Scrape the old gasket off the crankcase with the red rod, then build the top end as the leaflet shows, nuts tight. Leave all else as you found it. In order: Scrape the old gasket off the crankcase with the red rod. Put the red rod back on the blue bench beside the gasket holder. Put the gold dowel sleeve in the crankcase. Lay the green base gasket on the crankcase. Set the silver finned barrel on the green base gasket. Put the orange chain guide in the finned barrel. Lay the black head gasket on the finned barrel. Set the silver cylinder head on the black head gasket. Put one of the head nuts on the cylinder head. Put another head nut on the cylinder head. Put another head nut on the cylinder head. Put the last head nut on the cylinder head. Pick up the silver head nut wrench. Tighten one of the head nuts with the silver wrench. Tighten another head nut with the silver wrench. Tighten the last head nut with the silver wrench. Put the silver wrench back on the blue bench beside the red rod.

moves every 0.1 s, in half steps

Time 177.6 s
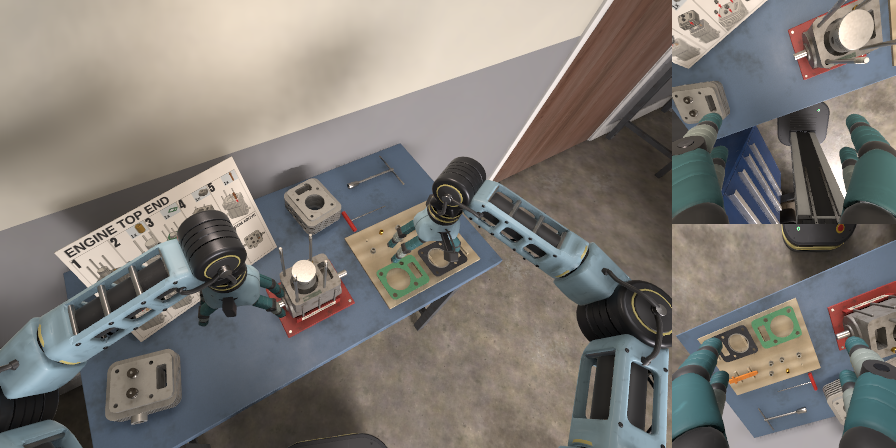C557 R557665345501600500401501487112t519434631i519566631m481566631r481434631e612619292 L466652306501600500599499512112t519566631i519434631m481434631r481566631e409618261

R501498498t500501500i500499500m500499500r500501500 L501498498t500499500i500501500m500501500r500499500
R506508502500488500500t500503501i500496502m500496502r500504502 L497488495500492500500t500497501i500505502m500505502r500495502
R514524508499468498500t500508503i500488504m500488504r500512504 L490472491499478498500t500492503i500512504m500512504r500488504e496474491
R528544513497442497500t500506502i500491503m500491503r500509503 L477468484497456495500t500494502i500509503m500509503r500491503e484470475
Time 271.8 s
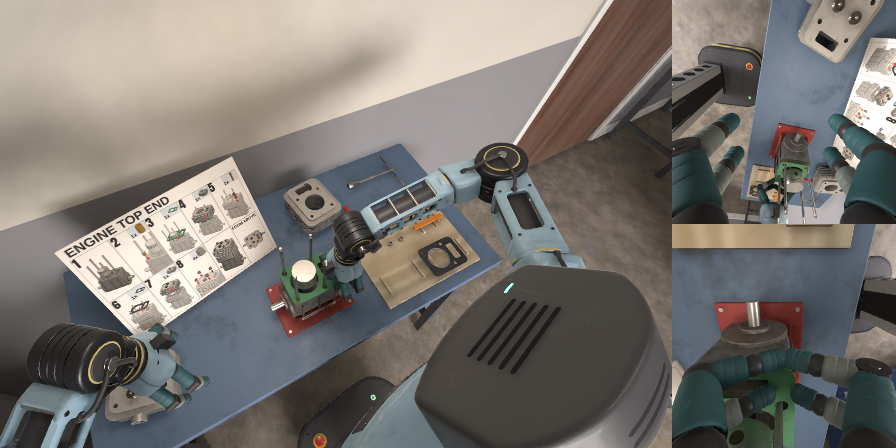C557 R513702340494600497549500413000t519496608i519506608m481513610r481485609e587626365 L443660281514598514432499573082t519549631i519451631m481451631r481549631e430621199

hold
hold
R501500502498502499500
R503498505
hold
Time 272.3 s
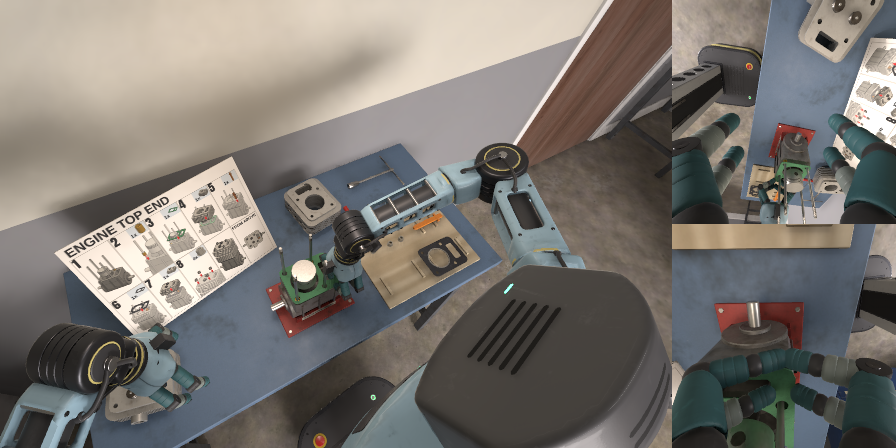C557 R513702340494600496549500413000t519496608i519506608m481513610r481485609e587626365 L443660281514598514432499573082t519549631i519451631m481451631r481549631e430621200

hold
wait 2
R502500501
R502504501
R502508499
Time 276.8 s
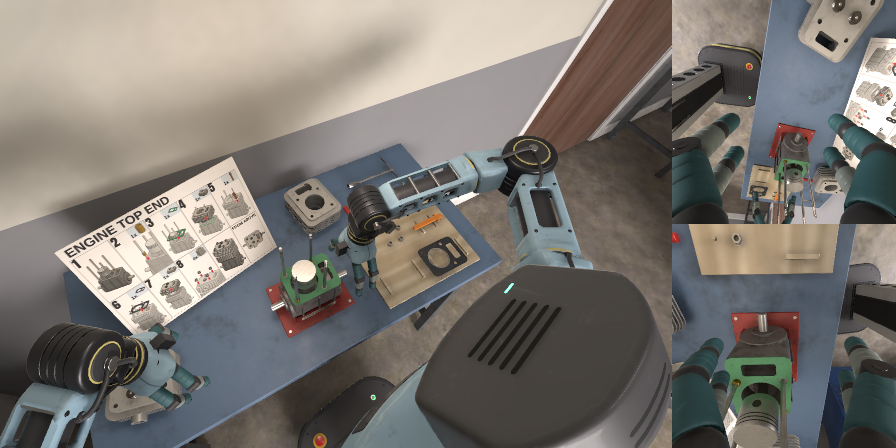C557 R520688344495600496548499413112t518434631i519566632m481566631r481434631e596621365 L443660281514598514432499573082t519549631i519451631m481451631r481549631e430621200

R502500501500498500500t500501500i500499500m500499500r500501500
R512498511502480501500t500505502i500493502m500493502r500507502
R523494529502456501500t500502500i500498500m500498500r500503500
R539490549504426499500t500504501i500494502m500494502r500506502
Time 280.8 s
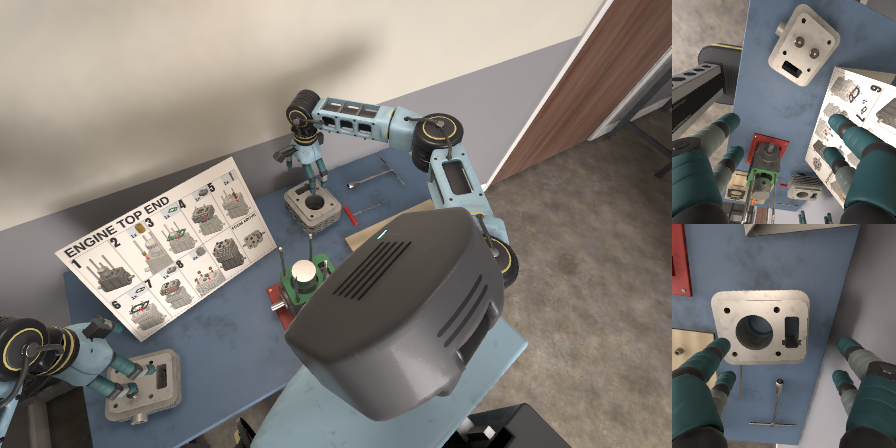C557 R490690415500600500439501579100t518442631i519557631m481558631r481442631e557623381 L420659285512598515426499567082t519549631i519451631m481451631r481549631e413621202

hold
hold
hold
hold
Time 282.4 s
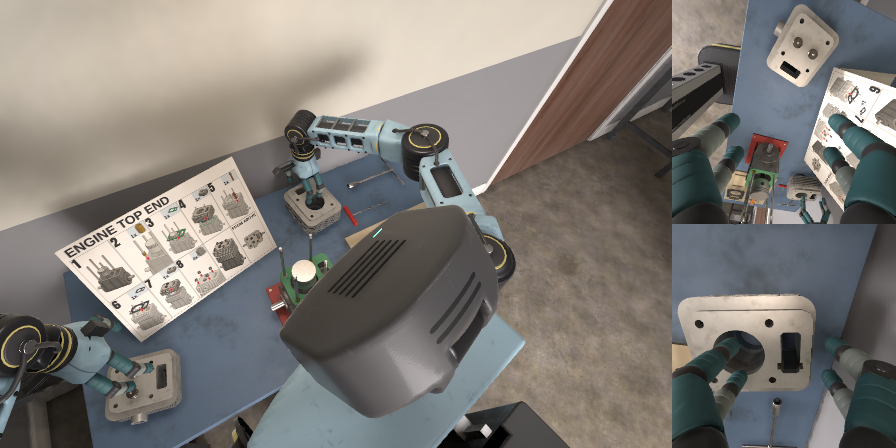C557 R488705415501600499439501579071t518454632i519542632m481542632r481458632e553630380 L419660285513598515426499567082t519549631i519451631m481451631r481549631e412621203

R503542497t500512500i500483499m500483499r500517499
R505536497t500494499i500510499m500510499r500490499
R507532498t500495499
R507522498i500512499m500512499
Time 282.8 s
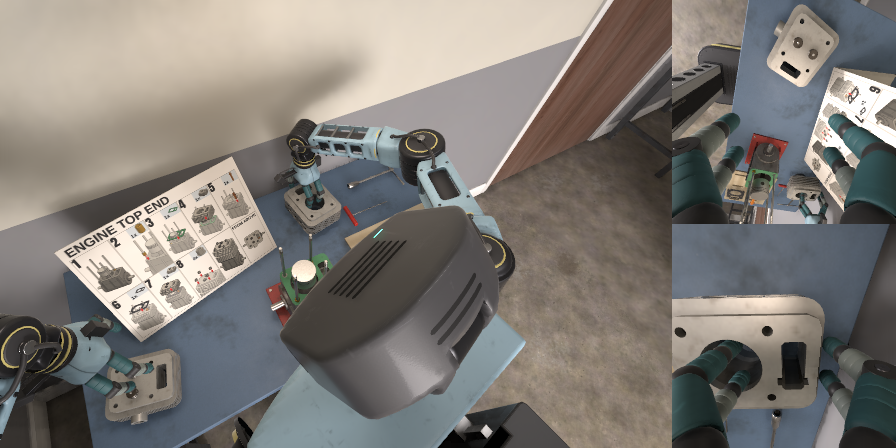C557 R489711415500600500439501579078t518452631i519546632m481546632r481455632e553633380 L419660285513598515426499567082t519549631i519451631m481451631r481549631e412621203

R504512499i500507499
Ri500503500m500502500
Ri500501500
Rt500505500i500495500m500495500r500504500
Rm500496500
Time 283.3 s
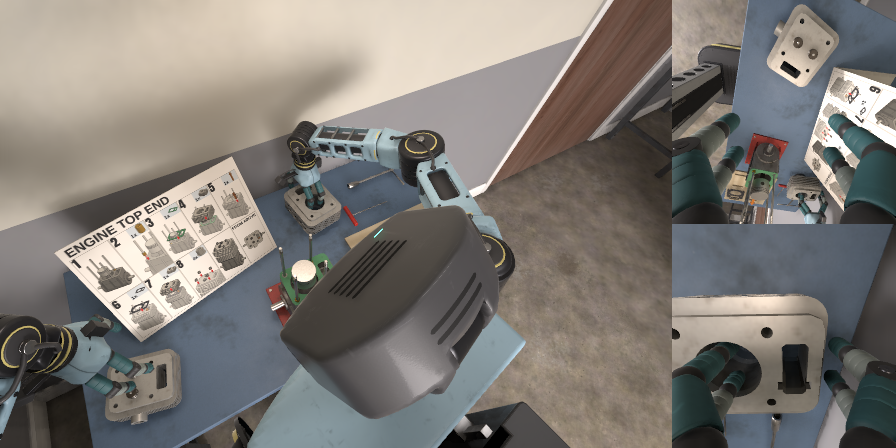C557 R489712415500600500439500579080t518452631i519548631m481548631r481452631e553633380 L419660285513598515426499567082t519549631i519451631m481451631r481549631e412621203

Rt500505500i500495500m500496500
Rt500505500i500495500m500496500r500504500
Rt500505500i500495500m500496500r500504500
Rt500505500i500495500m500496500r500504500
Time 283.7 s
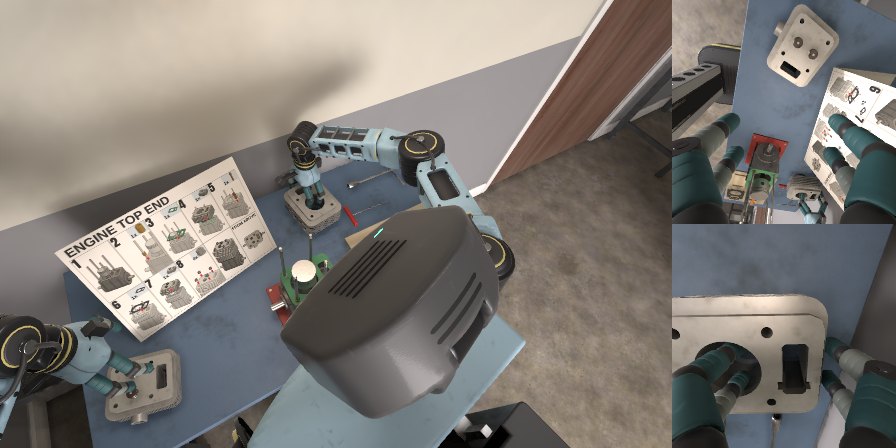C557 R489712415500600500439500579069t518458631i519543631m481544631r481457631e553633380 L419660285513598515426499567082t519549631i519451631m481451631r481549631e412621203

Rt500505500i500495500m500496500r500504500
Rt500505500i500500501m500495500r500504500
Rt500505500i500501500m500501500r500504500
Rt500505500m500501500r500505500
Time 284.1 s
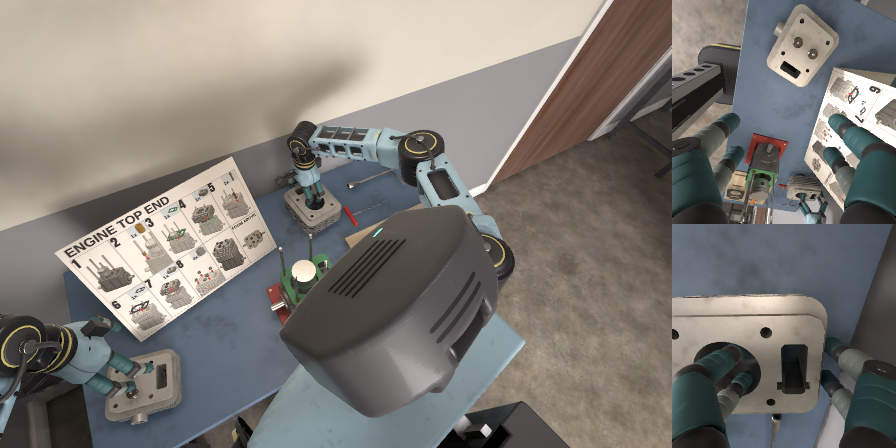C557 R489712415500600500439500579064t518464631i519543631m481543631r481461631e553633380 L419660285513598515426499567082t519549631i519451631m481451631r481549631e412621203

Rt500505500r500505500
Rt500499500r500505500
Rt500499500r500505500
Rr500505500
Rr500501500
Rt500518496i500472496m500472496r500527493
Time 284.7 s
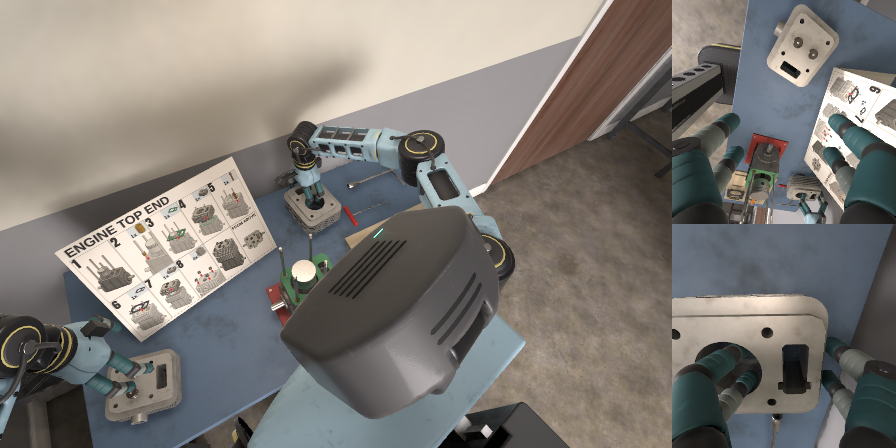C557 R489712415500600500439500579063t518464631i519544631m481544631r481465632e553633380 L419660285513598515426499567082t519549631i519451631m481451631r481549631e412621203

Rt500535487i500446481m500446481r500550476
R502488501t500545477i500434462m500433462r500561456 L515496504t500503500i500497500m500497500r500503500
R504470501t501543478 L540488514502502499500
R502440501t502541480i500435462 L564480525503504497500t500505500i500494500m500494500r500506500
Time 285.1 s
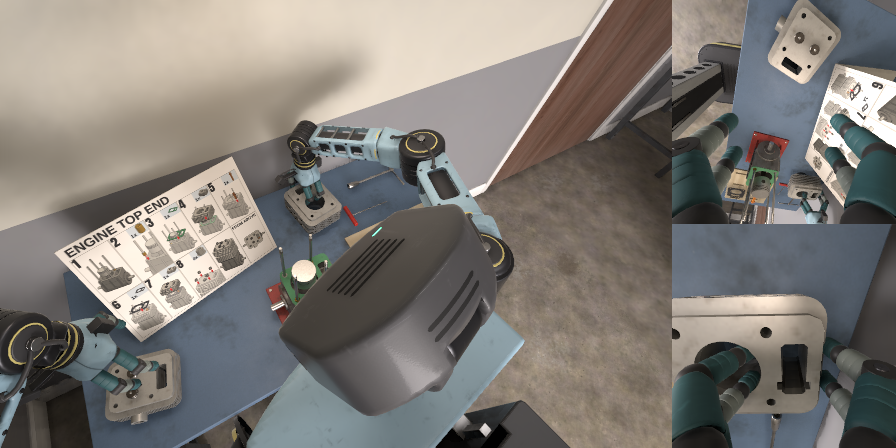C557 R489711415500600500439500579054t516470629i519540631m481540631r481468631e553633380 L422659287513598515426499568087t519552631i519449631m481449631r481551631e412621203

R501404498t503540480r500559457 L579472529505504495500
R503372490498506499500 L586470528505504495500t500506500i500494500m500494500r500506500
R507358479498516499500 L588470529505504495500
R515358467496534499500 L587468531506504493500t500506500i500494500m500494500r500506500
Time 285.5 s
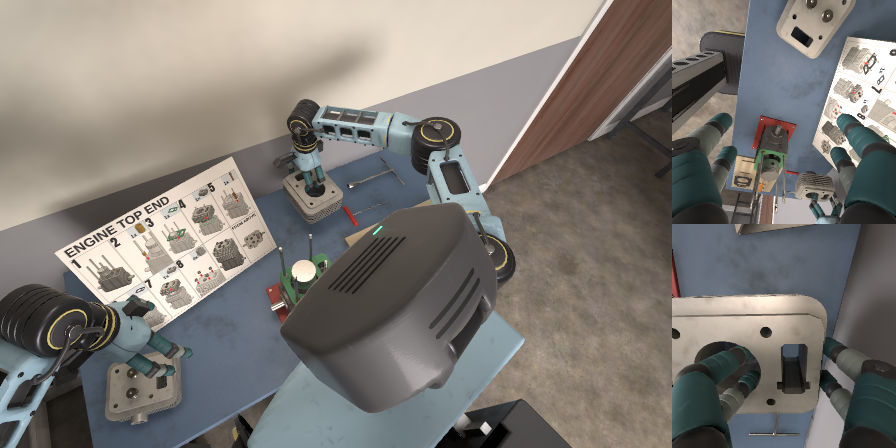C557 R489693414499600501443499582054t517470629i519540631m481540631r481468631e558626381 L436654293516597517428499569099t519558631i519443631m481443631r481557631e409620210

R522366454497550497500 L588468533506506493500
R527376443497564497500e540452498 L590466536506506493500t500505500i500494500m500494500r500506500
R529382437497570497500e538454496 L590468536506506493500
R529388435496574499500e539458494 L585470532505504495500t500505500i500495500m500495500r500505500e489476576
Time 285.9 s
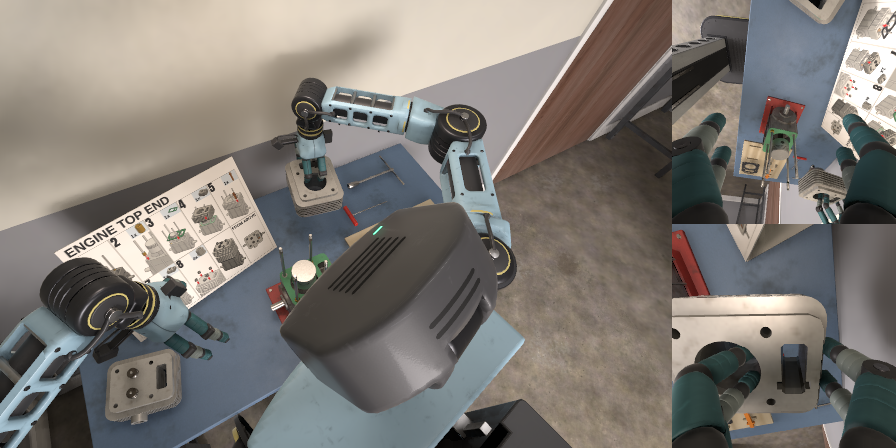C557 R494674406499600501475499597054t517470629i519540631m481540631r481468631e566618381 L450649299519596520430499571111t519564631i519437631m481437631r481563631e405617222

R534390432496576499500e539462492 L573472527505504495500
R536392433496576499500e536462491 L555478518
R538390435496576499500e532464490 L533486509503502497500
R537390437496574499500e530466489 L515494500
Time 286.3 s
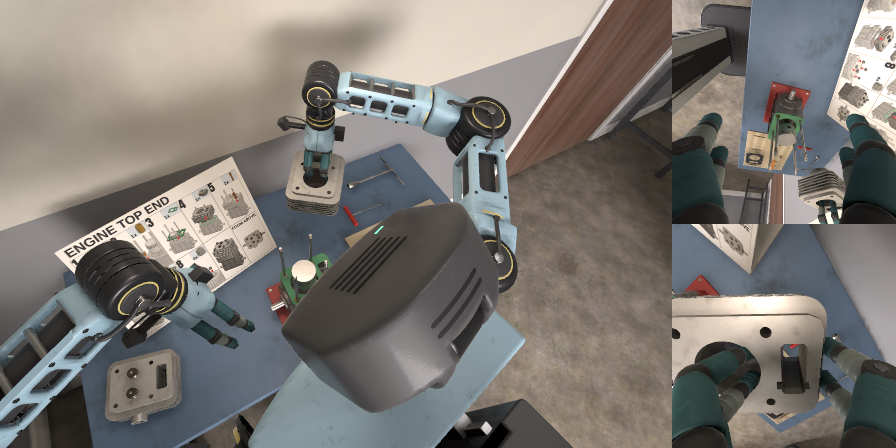C557 R499658396499600501518499598054t517470629i519540631m481540631r481468631e574612379 L459646303521596521431499573112t519567631i519434631m481434631r481566631e404614231

R535394437496574501500e526468488 L503498497502500499500
R530402425496572501500e520468489
R521418410496570501500e513468489
R513436396496562499500
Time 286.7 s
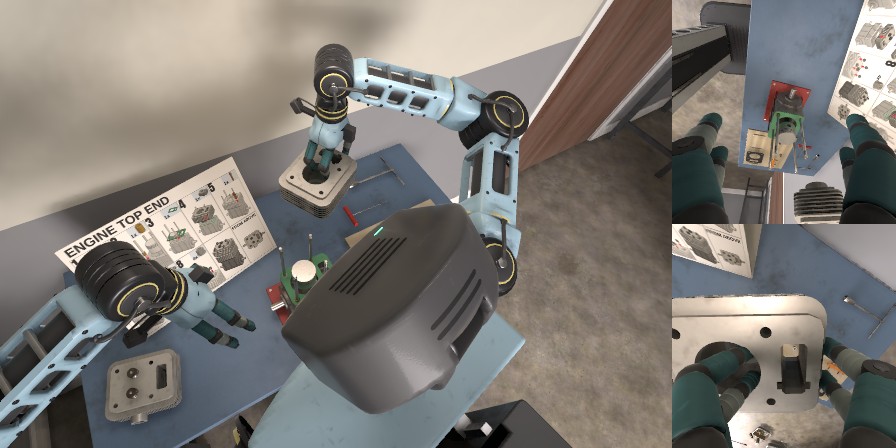C557 R504644384499600502556499583054t517470629i519540631m481540631r481468631e578607377 L459646303521595521431499572112t519567631i519434631m481434631r481566631e404614231

R505460386496552501500
R500478380496544501500
R498490380496538501500
R496494379496536501500t502540481i499436462m499436462r499559457
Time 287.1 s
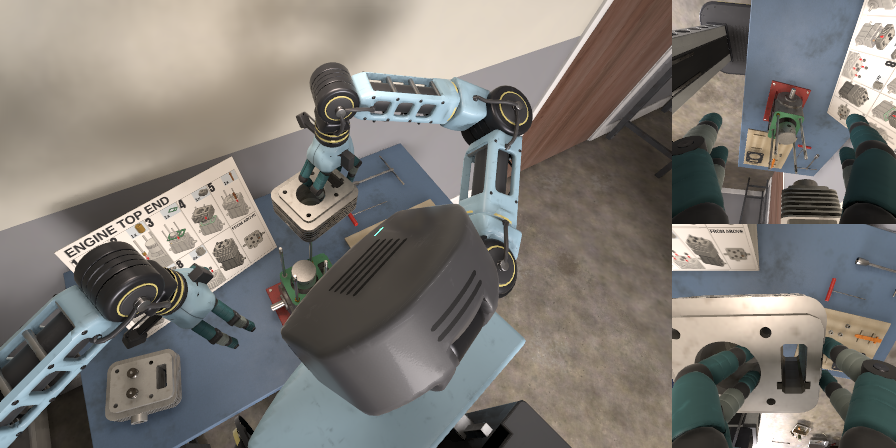C557 R504641367500600502574499567054t517470629i519540631m481540631r481468631e578603376 L459646303521595522431499572112t519567631i519434631m481434631r481566631e404614231

R497496377496536501500
R497502385495534503500i499436462m499436462r499559457e476476498
R498512404495528503500i499437462m499436462r499559457e478482498
R497524433495518503500i499437462m499436462r499559457e484492500
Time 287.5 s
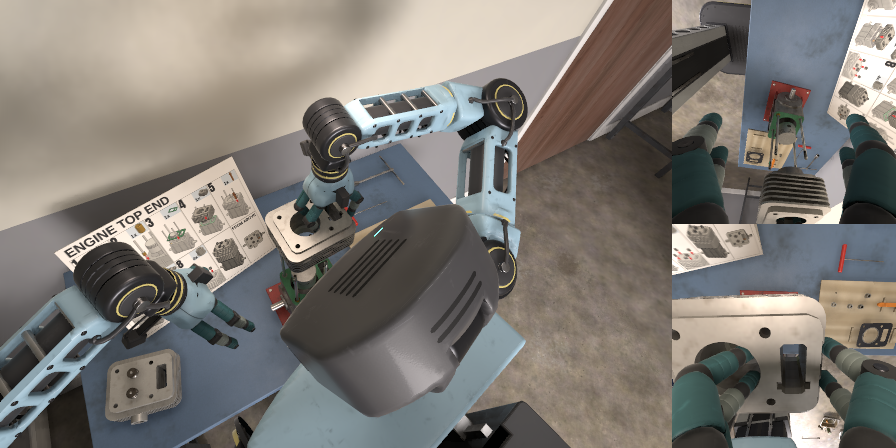C557 R504643348500600502586499551053t516470629i519539631m481540631r481468631e574600376 L459646303521595522431499572112t519567631i519434631m481434631r481566631e404614231

R499532465i498437462m498436462r499559457e491504502
R500528485i498437462m498436462r499559457e499510504
R501514496i498437462m498436462r498559457e503510503
Rt504540481i498437462m498436462r498559457e506506502
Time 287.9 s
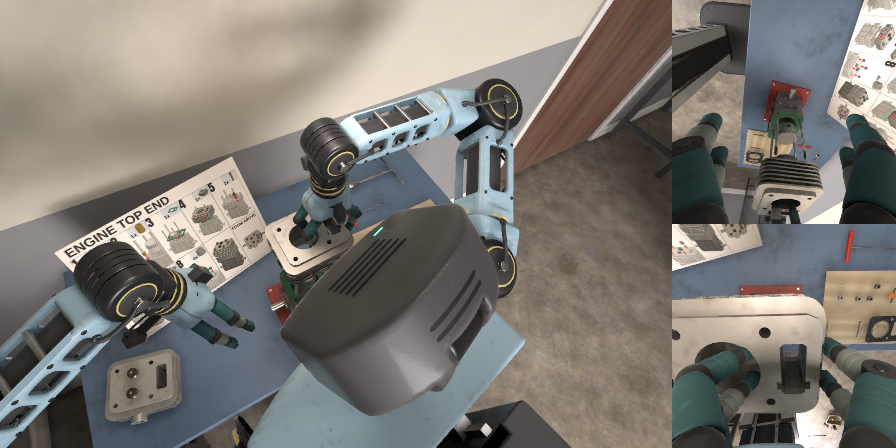C557 R503649345501600500587499549053t516470629i519539631m481540631r481468631e572600377 L459646303521595522431499572112t519567631i519434631m481434631r481566631e404614231

Ri498437462m498436462r498559457
Ri498437462m498436462r498559457
Ri498437462m498436462r498559457
Ri498437462m498436462r498559457
Ri498437462m498436462r498559457
Ri498437462m498436462r498559457 L503498497
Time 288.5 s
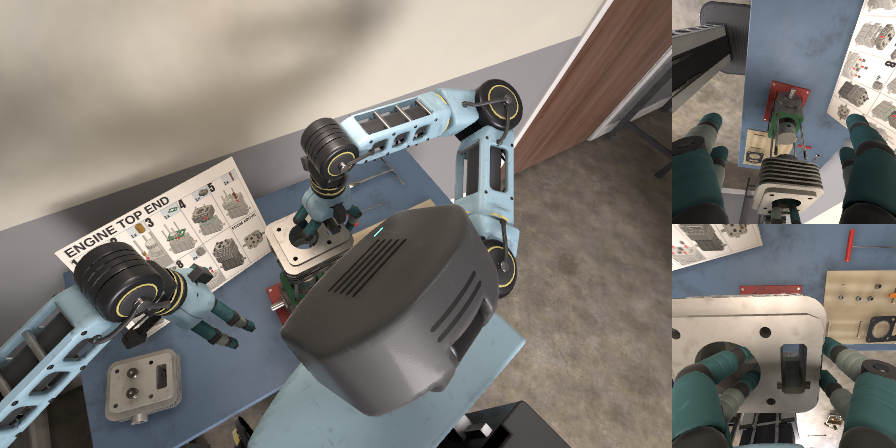C557 R503649345501600500587499549054t517470630i519540631m481540631r481468631e572601377 L459646303521595522431499572112t519567631i519434631m481434631r481566631e404614231

R501492496i498437462m498436462r498559457 L503498495
Ri498437462m498436462r498559457
Ri498437462m498436462r498559457
R501490496i498437462m498436462r498559457
Ri498437462m498436462r498559457
Ri498437462m497436462r498559457
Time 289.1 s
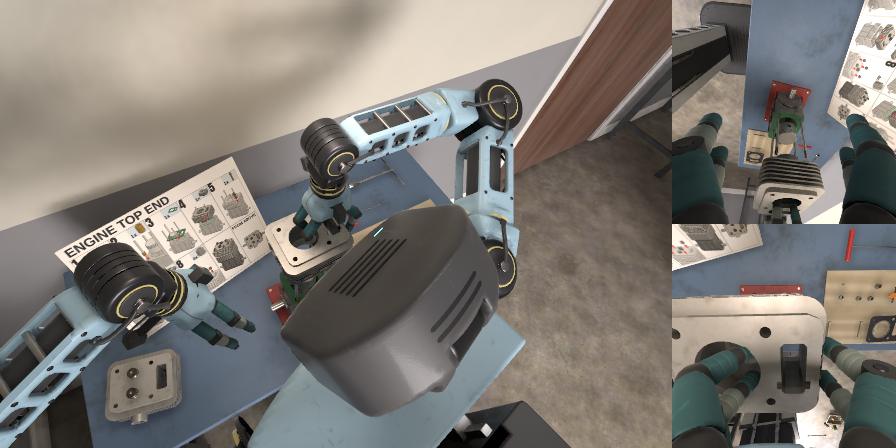C557 R503649345501600500587499549054t517470630i519540631m481540631r481468631e572601377 L459646303521595522431499572112t519567631i519434631m481434631r481566631e404614231

R501492496i497437462m497436462r498559457
R501496498499502504500i497437462m497436462r498559457
R502500499498502506500i497437462m497436462r498559457
R502502501i497437462m497436462r498559457
R504502501498502506500i497437462m497436462r498559457
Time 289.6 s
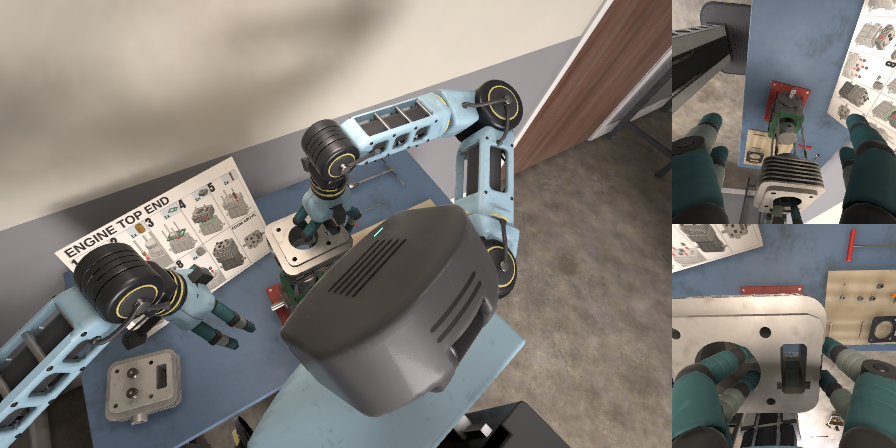C557 R503650345500600500588500548054t517470630i519540631m481540631r481468631e573601377 L459646303521595522431499572112t519567631i519434631m481434631r481566631e404614231

R502500501i497437462m497436462r497559457
R502496499i497437462m497436462r497559457
Ri497437462m497436462r497559457
Ri497437462m497436462r497559457
Ri497437462m497436462r497559457
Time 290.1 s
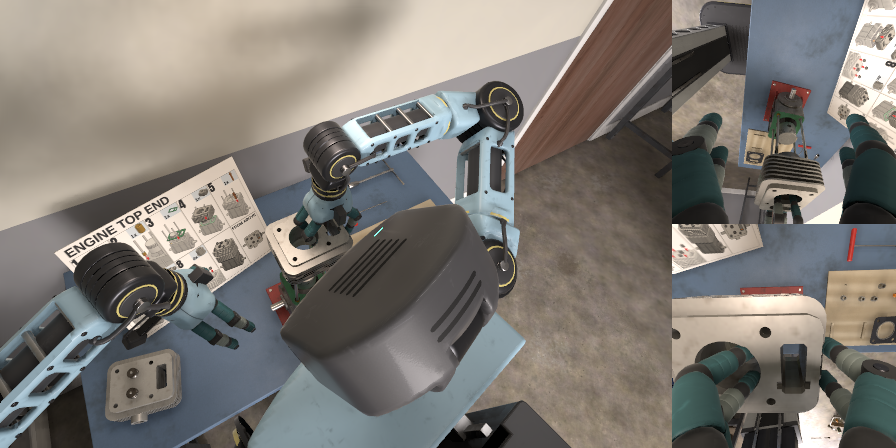C557 R503651346499600500588501547054t517470630i519540631m481540631r481468631e573602377 L459646303521595522431499572112t519567631i519434631m481434631r481566631e404614231

Ri497437462m497436462r497559457
R501492498497500503500i497437462m497436462r497559457
R501494498i497437462m497436462r497559457
R501498498497500505500i497437462m497436462r497559457
R501500498i497437462m497436462r497559457
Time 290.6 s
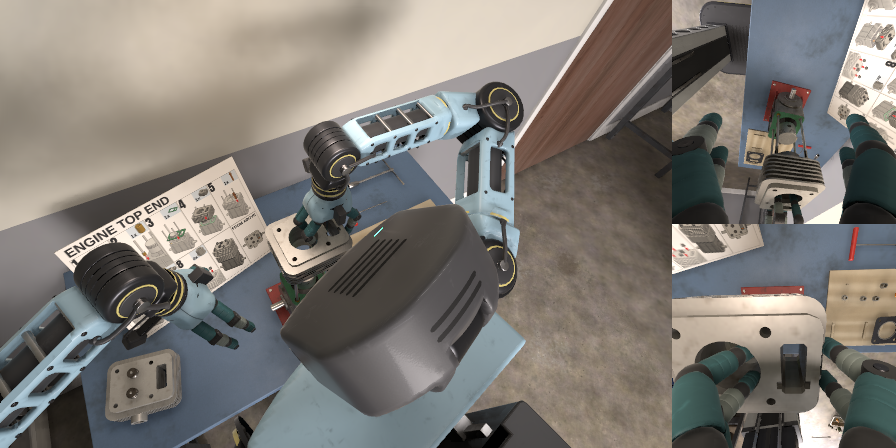C557 R503651346499600499588502547054t517470630i519540631m481540631r481468631e573602377 L459646303521595522431499572112t519567631i519434631m481434631r481566631e404614231

R501504496i497437462m497436462r497559457
R501504496t503540482i497437462m497436462r497559457
R501506496i497437462m497436462r497559457
R501492496500500500500i496437462m496436462r497559457
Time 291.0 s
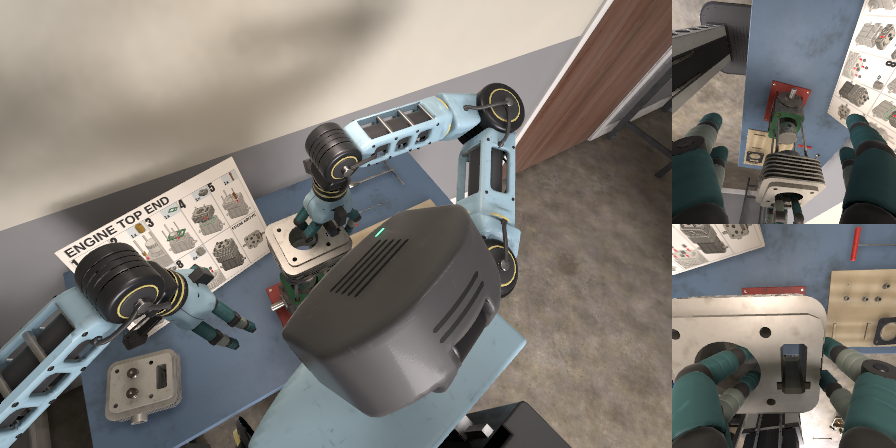C557 R503652346497600499588503547054t517470630i519540631m481540631r481468631e574603377 L459646303521595522431499572112t519567631i519434631m481434631r481566631e404614231

Ri496437462m496436462r497559457
Ri496437462m496436462r497559457
Ri496437462m496436462r497559457
Ri496437462m496436462r497559457
Ri496437462m496436462r497559457
R502492499499500504500i496437462m496436462r497559457
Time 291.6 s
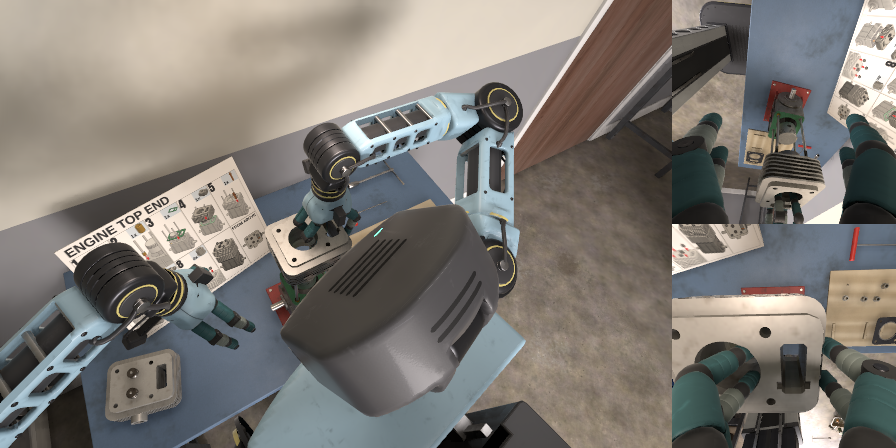C557 R503652346498600499588502547054t517470630i519540631m481540631r481468631e573603377 L459646303521595522431499572112t519567631i519434631m481434631r481566631e404614231

R503490497i496437462m496436462r496559457
R503488497i496437462m496437462r496559457
R502488494497500503500i496437462m496437462r496559457
R500488492i496437462m496437462r496559457
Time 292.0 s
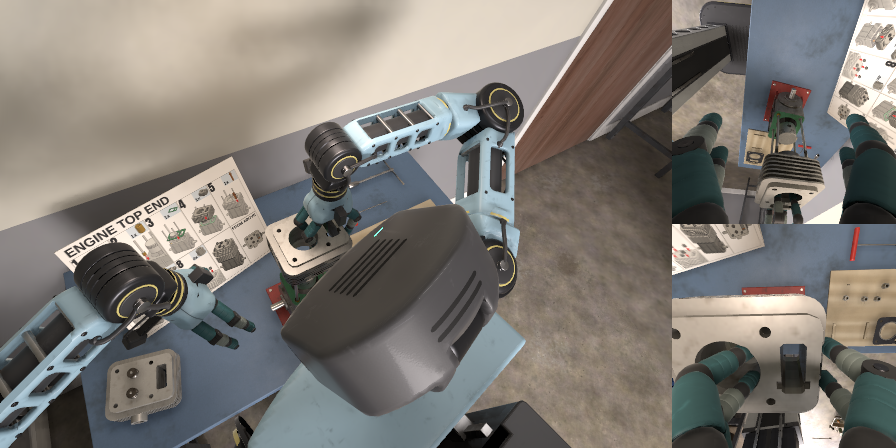C557 R503651346498600499588502547054t517470630i519539631m481540631r481468631e574603377 L459646303521595522431499572112t519567631i519434631m481434631r481566631e404614231

Ri496437462m496437462r496559457
R500490494497500503500i496437462m496437462r496559457
Ri496437462m496437462r496559457
Ri496437462m496437462r496559457
R501492498499500504500t503541481i496437462m496437462r496559457
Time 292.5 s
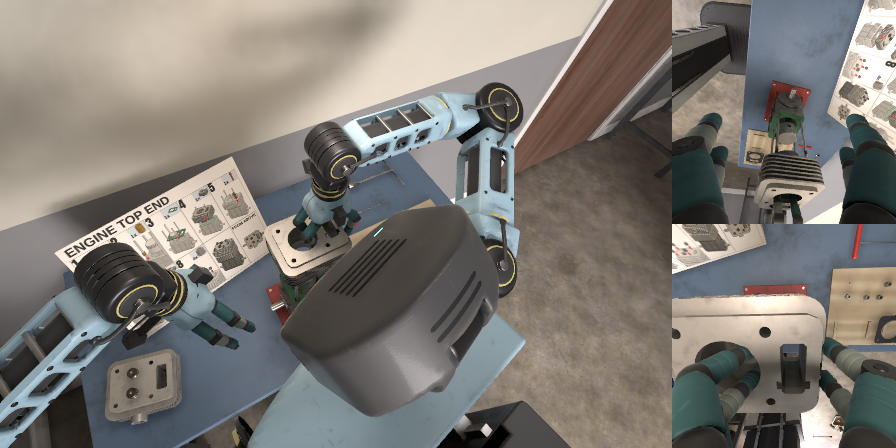C557 R503651345497600498588503547054t517470630i519539631m481540631r481468631e573603377 L459646303521595522431499572112t519567631i519434631m481434631r481566631e404614231

Ri496437462m496437462r496559457
Ri496437462m495437462r496559457
R503492497i495437462m495437462r496559457
Ri495437462m495437462r496559457
R503490497499500504500i495437462m495437462r496559457
Ri495437462m495437462r496559457
R501492496i495437462m495437462r496559457
R501496496i495437462m495437462r496559457
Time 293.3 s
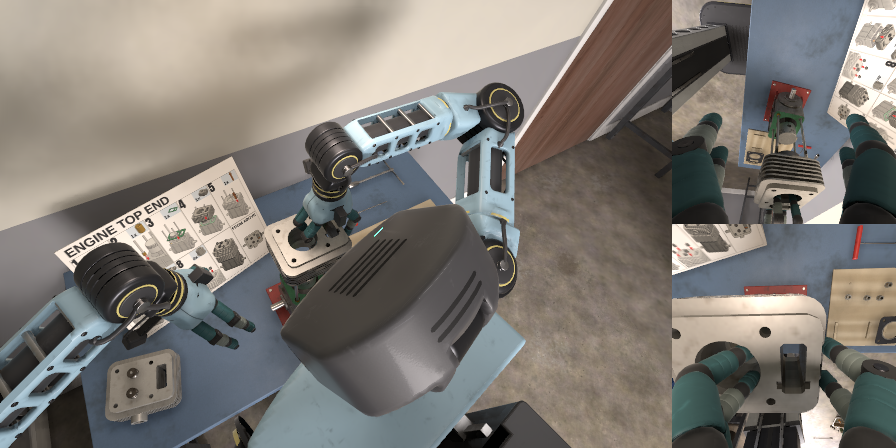C557 R503651345497600498588504547054t517470630i519539631m481540631r481468631e574603377 L459646303521595522431499572112t519567631i519434631m481434631r481566631e404614231

R501498496i495437462m495437462r496559457
R501498498i495437462m495437462r496559457
R501498498i495437461m495437462r496559457
R502500499i495437461m495437462r495559457
